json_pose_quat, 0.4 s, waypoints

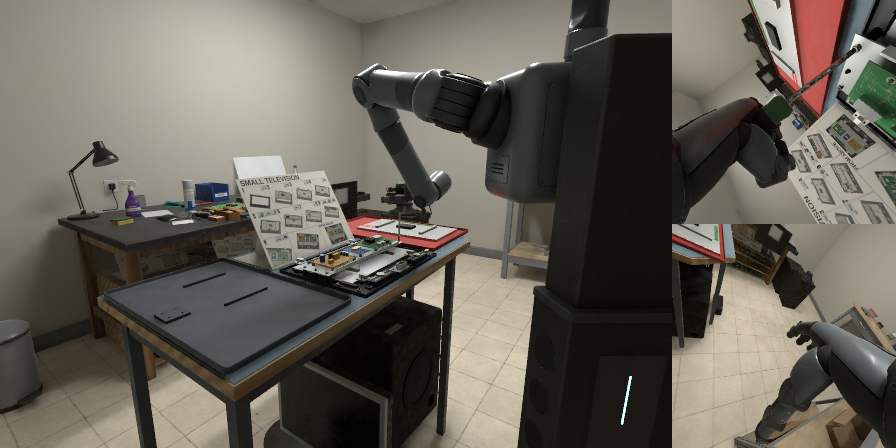R 469 -515 183, 0 0 -100, 98 21 0, 96, tips 17 -26 116, 31 121 114, 6 122 115, -20 122 111. L 560 320 176, 24 96 -16, -95 27 18, 0, tips 23 -36 94, 25 -44 67, 6 -39 66, -13 -37 59. Base. Camera -683 453 370, 98 2 -22, 1 -100 -1
{"right": {"position": [0.469, -0.515, 0.183], "rotation": [0.000, -0.628, -0.778, -0.001], "gripper": 0.096, "thumb": [0.017, -0.026, 0.116], "index": [0.031, 0.121, 0.114], "middle": [0.006, 0.122, 0.115], "ring": [-0.020, 0.122, 0.111]}, "left": {"position": [0.560, 0.320, 0.176], "rotation": [0.474, -0.411, 0.641, 0.442], "gripper": 0.000, "thumb": [0.023, -0.036, 0.094], "index": [0.025, -0.044, 0.067], "middle": [0.006, -0.039, 0.066], "ring": [-0.013, -0.037, 0.059]}, "base": [0.000, 0.000, 0.000]}

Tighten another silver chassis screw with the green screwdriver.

{"right": {"position": [0.469, -0.514, 0.183], "thumb": [0.016, -0.030, 0.114], "index": [0.030, 0.121, 0.114]}, "left": {"position": [0.587, 0.305, 0.174], "rotation": [0.564, -0.253, 0.717, 0.323], "index": [0.025, -0.045, 0.064], "middle": [0.006, -0.040, 0.059], "ring": [-0.013, -0.039, 0.058]}}
